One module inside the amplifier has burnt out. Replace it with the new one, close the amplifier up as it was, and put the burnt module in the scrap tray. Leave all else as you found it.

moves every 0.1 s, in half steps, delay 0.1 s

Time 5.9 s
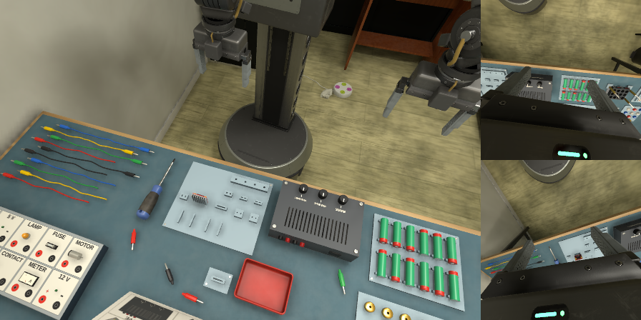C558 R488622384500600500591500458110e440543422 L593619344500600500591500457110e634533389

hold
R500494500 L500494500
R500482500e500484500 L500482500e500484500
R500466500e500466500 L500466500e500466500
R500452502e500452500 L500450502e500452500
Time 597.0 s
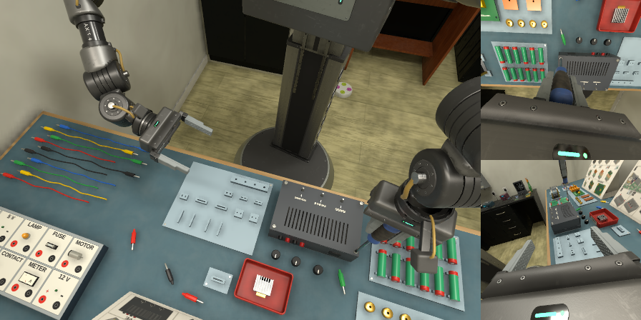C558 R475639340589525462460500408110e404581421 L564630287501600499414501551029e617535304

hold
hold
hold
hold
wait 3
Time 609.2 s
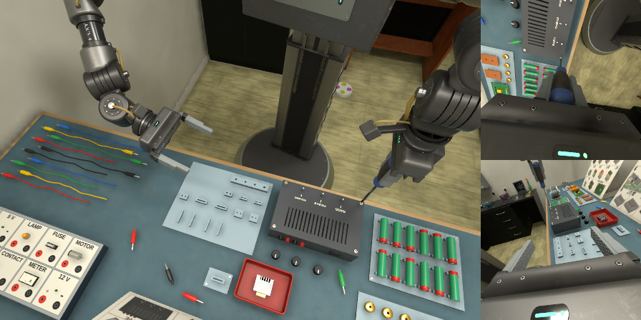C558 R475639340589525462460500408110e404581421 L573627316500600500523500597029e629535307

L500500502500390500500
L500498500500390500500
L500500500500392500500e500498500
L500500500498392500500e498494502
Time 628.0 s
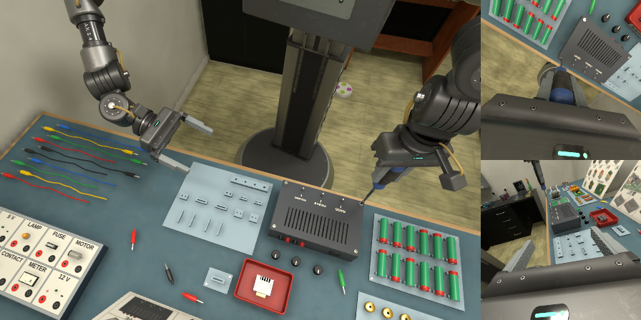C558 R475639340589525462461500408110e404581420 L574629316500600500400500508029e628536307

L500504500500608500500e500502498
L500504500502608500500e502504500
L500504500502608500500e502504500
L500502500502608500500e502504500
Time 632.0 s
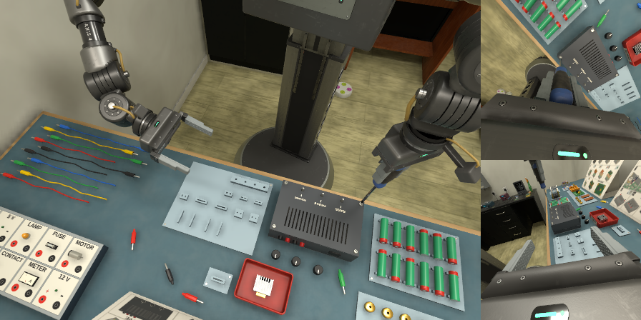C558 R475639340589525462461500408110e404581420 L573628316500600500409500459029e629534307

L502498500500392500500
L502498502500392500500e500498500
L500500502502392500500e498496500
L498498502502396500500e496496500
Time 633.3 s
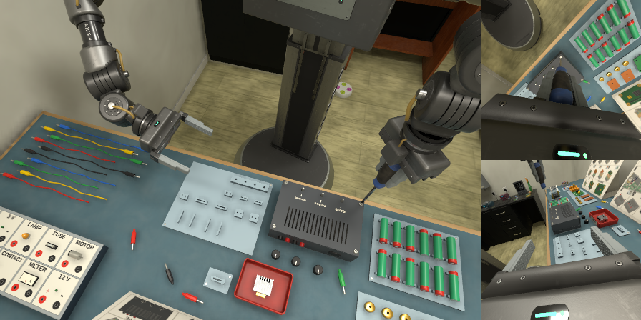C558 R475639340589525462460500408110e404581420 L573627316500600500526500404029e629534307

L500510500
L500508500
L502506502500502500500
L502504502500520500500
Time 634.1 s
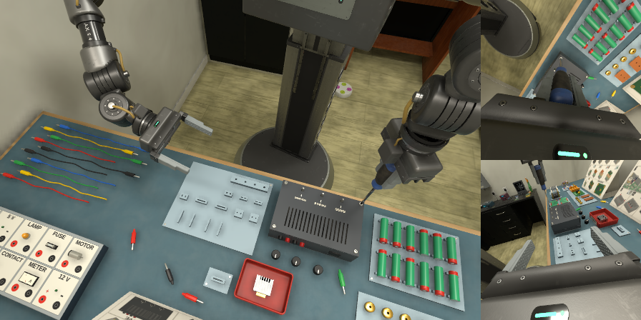C558 R475639340589525462460500408110e404581420 L573629316500600500501500400029e628536307

L500504502500610500500e496500500
L500504502500608500500e502504500
L500504500502610500500e502504500
L502504500502610500500e502504500
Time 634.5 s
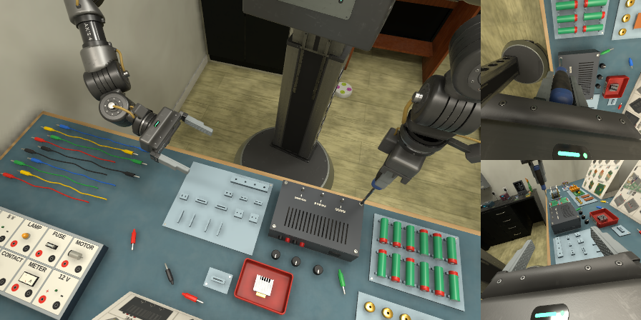C558 R475639340589525462460500408110e404581420 L573629316500600499434500425029e628535307

L502502500502610500500e504504500
L502504502500610502500e504504500
L500504500500610500500
L500504500500610500500
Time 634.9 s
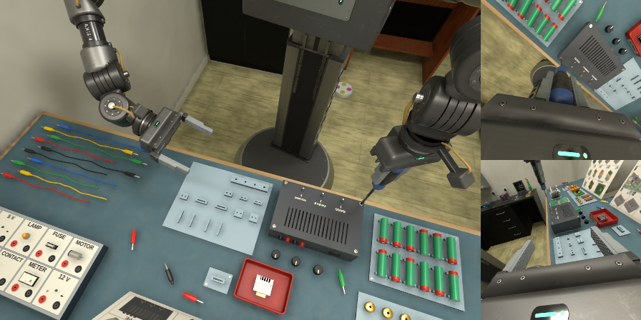C558 R475639340589525462460500408110e404581421 L574629316500600500401500489029e628536307

L498504500502610500500
L498502500502610500500e502502500
L498502502500610502500
L500502502500610502500
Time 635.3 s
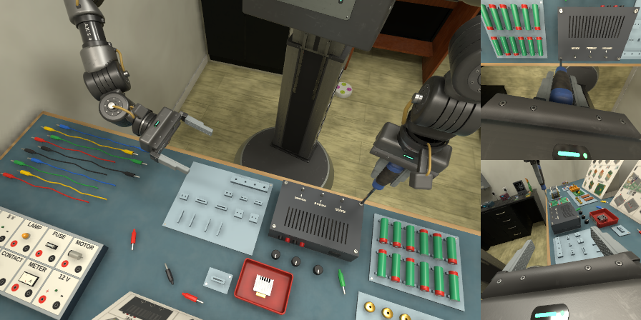C558 R475639340589525462460500408110e404581420 L573629316501600500420501560029e628536306

L500502502500610502500e504502500
L500502500502610500500e502500500
L500502500502610500500e502500500
L500502500502608500500e502504500
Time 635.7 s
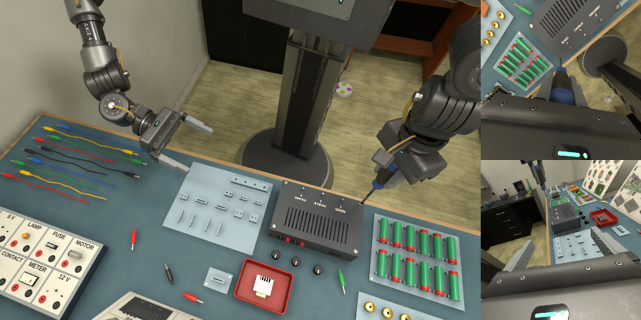C558 R475639340589525462460500408110e404581421 L573629316500600499481501598029e628536307

L500504502502608502500e502504500
L500502502502608502500e502504500
L500502502502610500500e502504500
L500502502502608500500e502504500
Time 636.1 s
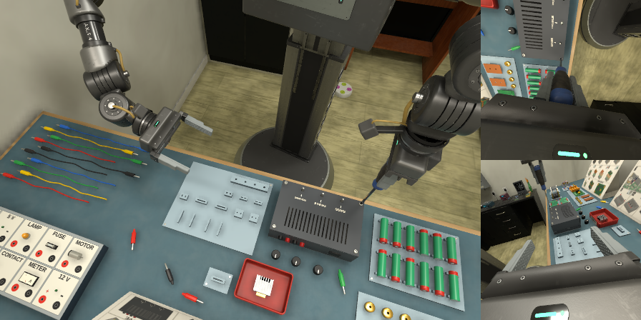C558 R475639340589525462460500408110e404580420 L573629316500600499544500590029e628536307

L498502502502604500500e502504500
L500502500502588500500e502502498
L500502500502566500500e502502500
L500496500502536502500
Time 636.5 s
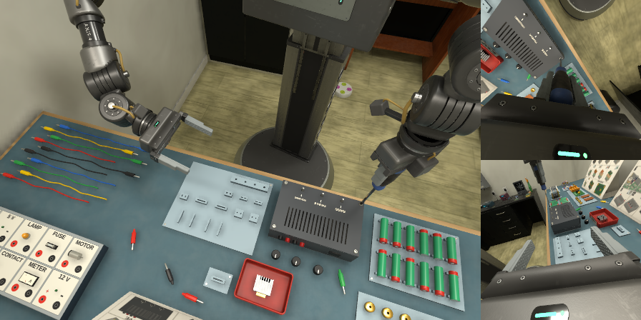C558 R475639340589525462460500408110e404581421 L573629316501600499595500532029e628536307

L500492500
L500488500
L500486500500496500500
L500490500500480500500
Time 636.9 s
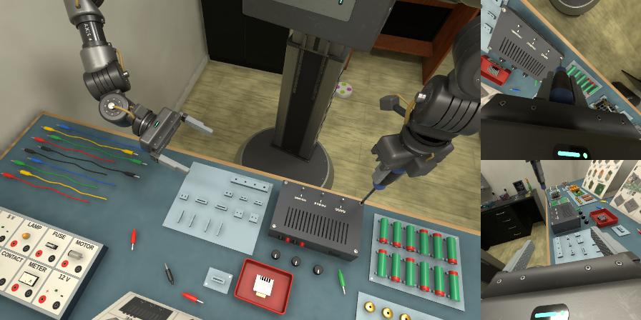C558 R475639339589525462460500408110e404581421 L574628315500600500599500516029e629536307

L500496500500458498500
L500502500500428498500
L500502500500406500500e498498500
L500500500500394500500e502496500
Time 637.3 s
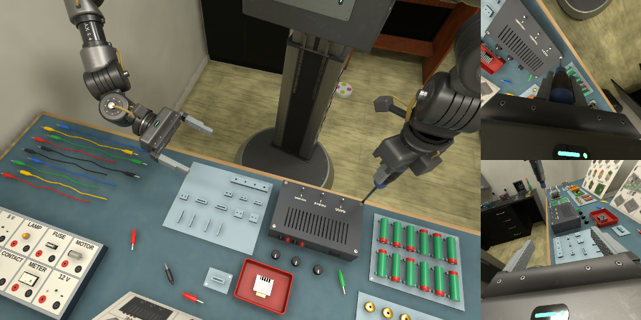C558 R475639340589525462460500408110e404581421 L573627315500600500591500542029e629535307

L502498502500392500500e500496500
L500500502500392500500
L500500500498392500500
L498500500500394500500e498498502
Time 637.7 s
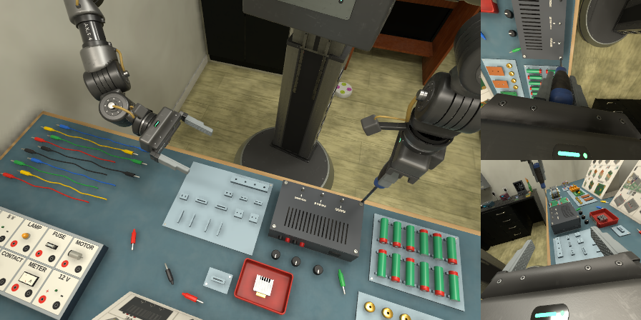C558 R475639340589525462460500408110e404580420 L574627316500600500548500588029e629535307

L498500500500392500500e498496502
L500498502500392500500e498496502
L500498502500392500500e500498500
L502498502500390500500e500498500
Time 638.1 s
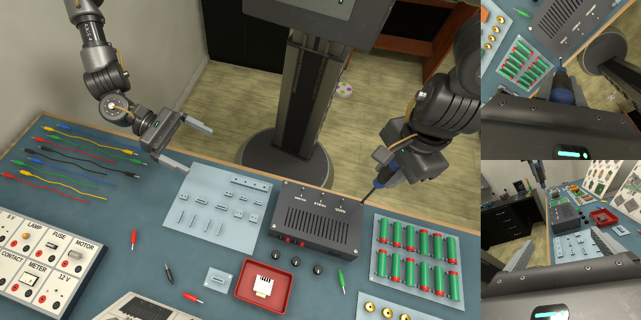C558 R475639340589525462460500408110e404581420 L573628315500600500468500595029e629535307

L502500500500392500500
L502500500500392500500
L500500500500392500500e498498502
L500498500500392500500e496494502
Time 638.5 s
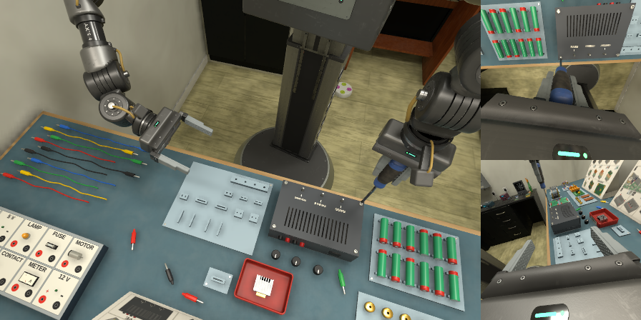C558 R475639340589525462460500408110e404580420 L574628316500600500417500556029e629535307

L498498500500392500500e496496502
L500498500500392500500e498500500
L500500500500392498500e498500502
L500498500500392500500e498498502
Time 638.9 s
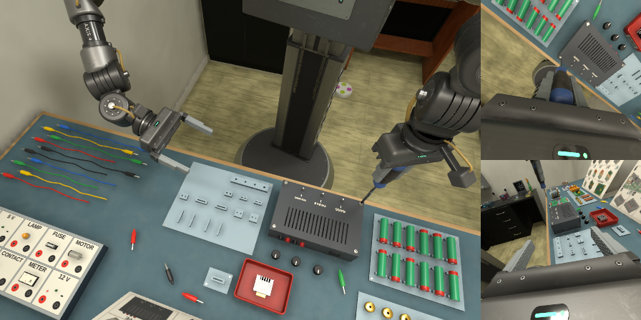C558 R475639340589525462460500408110e404581420 L573628316500600500403500477029e629535307

L500498502500392500500e498498500
L500496502500390500500e500496500
L502500502500392500500e498500500
L500500500500392500500
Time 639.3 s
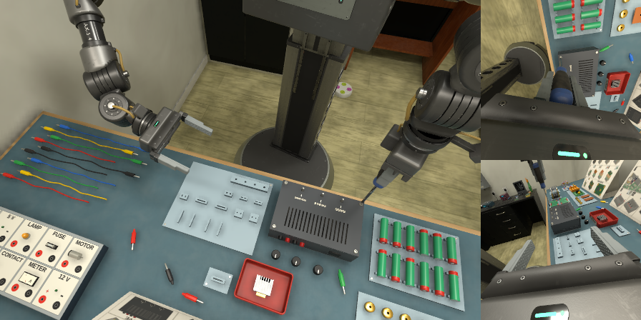C558 R475639340589525462460500408110e404580420 L573627316500600500444500417029e629534307

L500500500500394500500
L500500500502412500500e500498500
L500500500500434500500e500496502
L500498500500464500500e500496502
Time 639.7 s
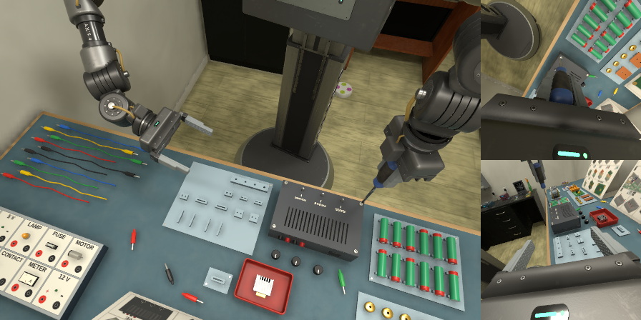C558 R475639340589525462460500408110e404581420 L573627316500600500510500401029e629534307

hold
hold
L500500500500500500500
hold
L500502500
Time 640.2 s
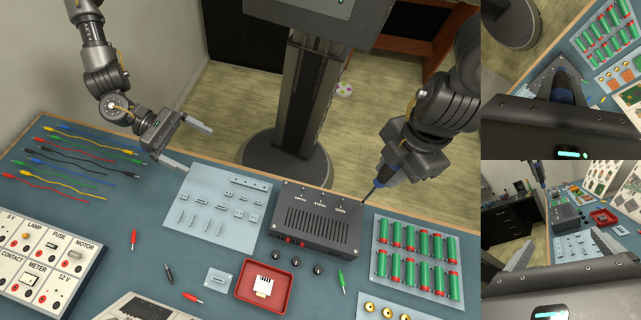C558 R475639340589525462460500408110e404581421 L573627316500600500526500404029e629534307

L500506500
L500508500
L500510500
L502508500
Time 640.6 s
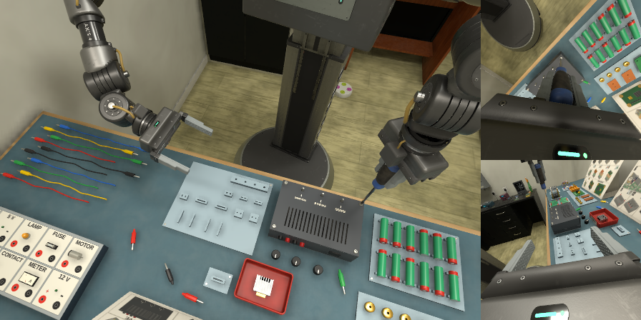C558 R475639340589525462460500408110e404581420 L573629316500600500526500403029e628535307

L502506500
L502504500500510500500
L500502500500528500500
L500504500500552500500
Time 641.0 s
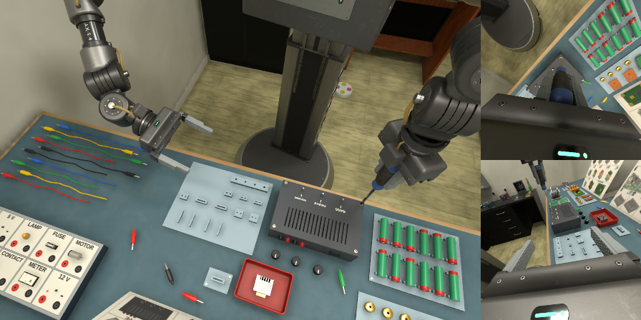C558 R475639340589525462460500408110e404581420 L574629316500600500522500402029e628536307

L500504500500578500500
L500504500500594500500e498498500
L500504500500600500500e498496500
L500504502500600500500e498498500
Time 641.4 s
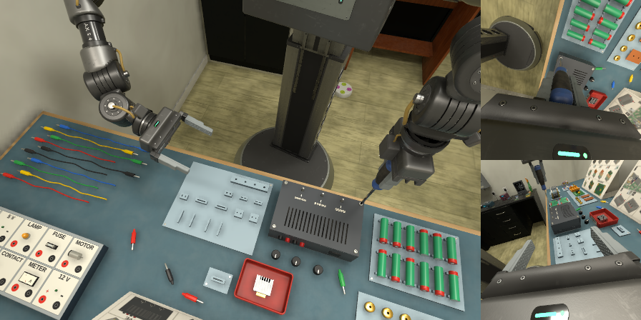C558 R475639340589525462460500408110e404581420 L574629316500600500470500405029e629536307

L500504502500602500500e500504498
L500504502500592500500e500504498
L500504500502574500500e500504498
L500504500502552500500e500504500
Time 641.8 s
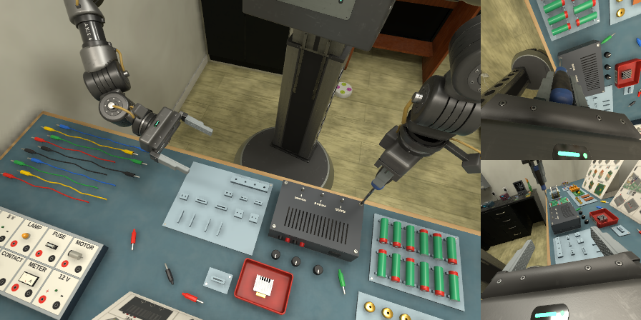C558 R475639340589525462460500408110e404580420 L573630316500600500419500441029e628535307

L500504500500538500500
L500504502500534500500
L500506502500542500500
L500506500502548500500
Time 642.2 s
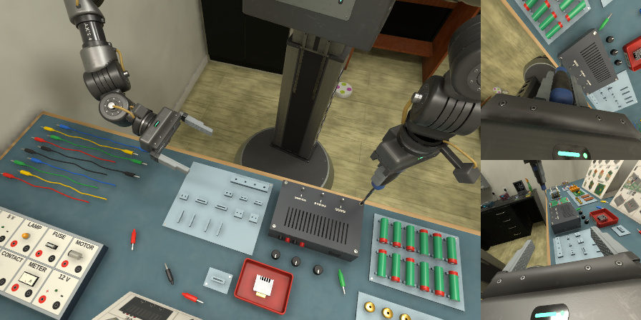C558 R475639340589525462460500408110e404581420 L573630316501600499406500465029e628536307

L502504500502552502500
L502504500502552502500
L502504500500552500500e502500500
L500504500500552500500e496498500
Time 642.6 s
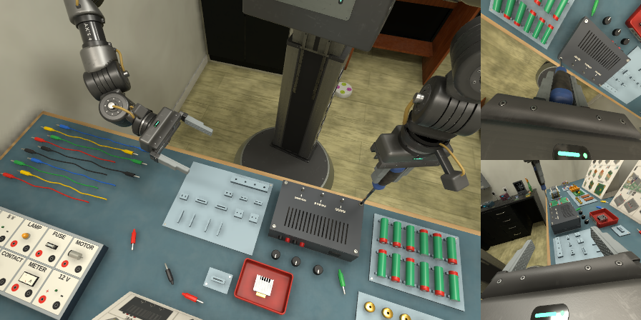C558 R475639340589525462460500408110e404581420 L574630316500600500400500499029e629536307

L500504500500554500500e498498500
L500504500500554500500
L500504502500554500500
L500504502500554500500
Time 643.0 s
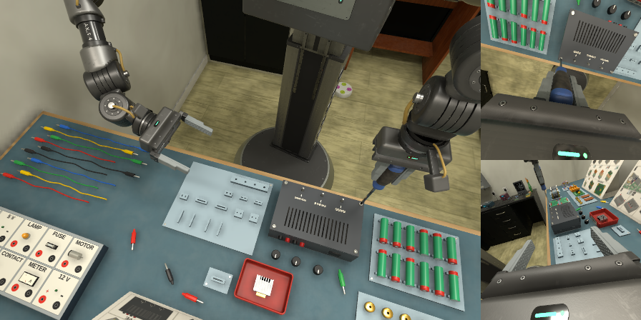C558 R475639340589525462460500408110e404581420 L574630316500600500405500532029e628536307

L498506502502554500500
L498506502502550500500
L500504502502542500500
L500504502502528502500
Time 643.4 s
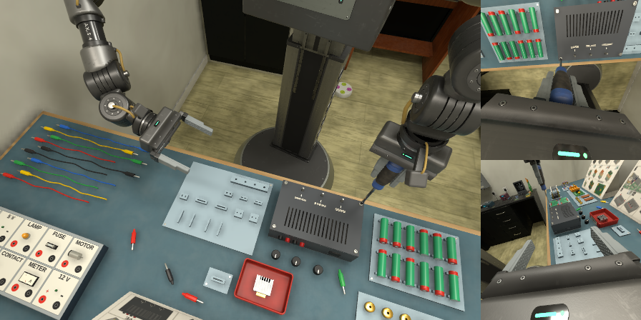C558 R475639340589525462460500408110e404581420 L573630316501600499420501561029e628536306

L500504502502516502500
hold
hold
hold
hold
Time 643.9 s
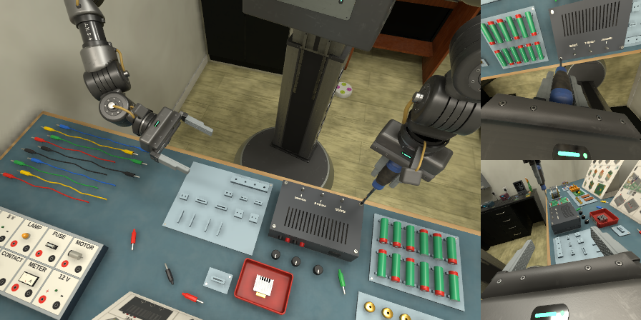C558 R475639340589525462460500408110e404581420 L574630316500600499426501567029e628537306

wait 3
L500504502502500500500
L500504502502496500500
L500504502502492500500
L500504502502490500500e502498500
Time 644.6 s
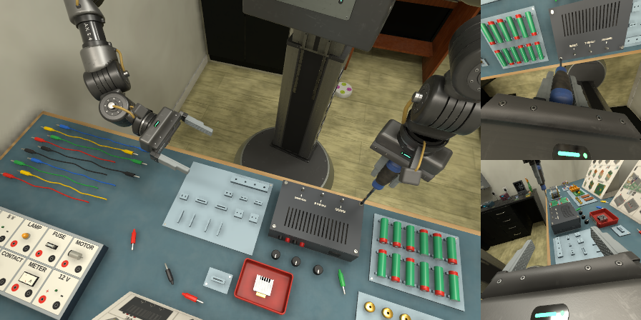C558 R475639340589525462460500408110e404581420 L574630316500600499425501566029e628537306

L502500502e502496502
L502498502e504496502
Le504498502
L500496502
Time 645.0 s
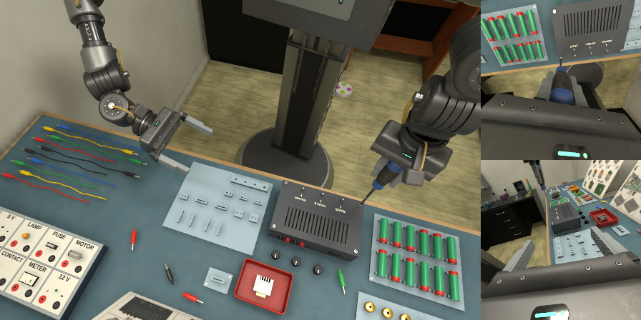C558 R475639340589525462460500408110e404581421 L574630316500600499422501563029e628536307

hold
hold
hold
L500492500502494500500
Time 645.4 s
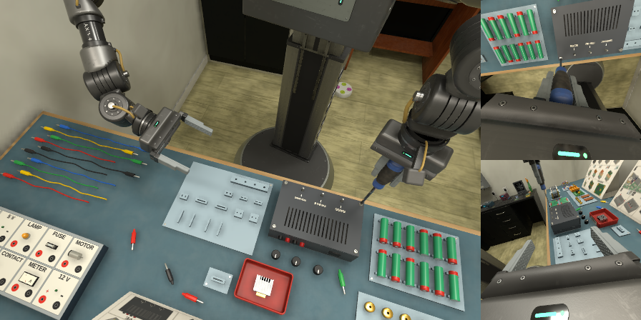C558 R475639340589525462460500408110e404581421 L574629316500600500422501563029e628536307

L498484502500488500500
L494472501500480500500
L488470503500476500500
L475476505500472500500
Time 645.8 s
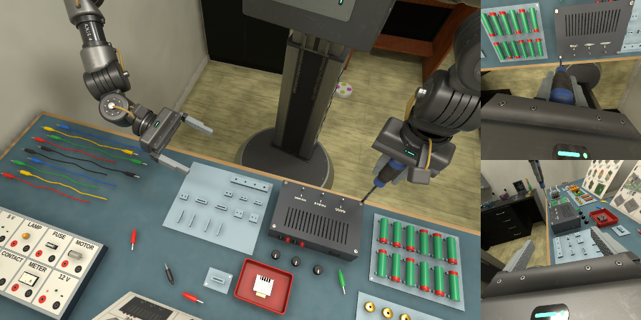C558 R475639339589525462460500408110e404581421 L573626316500600500418500557029e628534308

L467488508500472500500
L460498511500472500500
L456500513500472500500
L456498517500472500500
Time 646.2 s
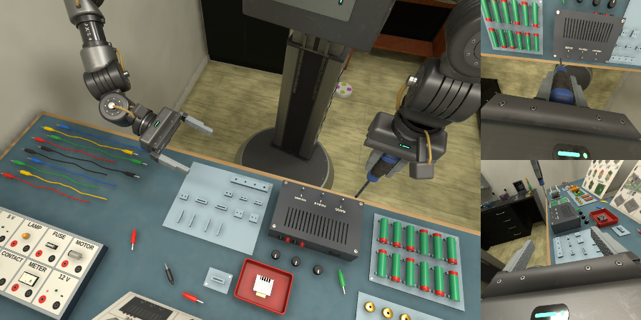C558 R475639340589525462460500408110e404581421 L567623317500600500408500540029e623531307

L458496517500472502500e450484494
L456496515500472502500e450486496
L454498513500472500500
L454500513500472500500
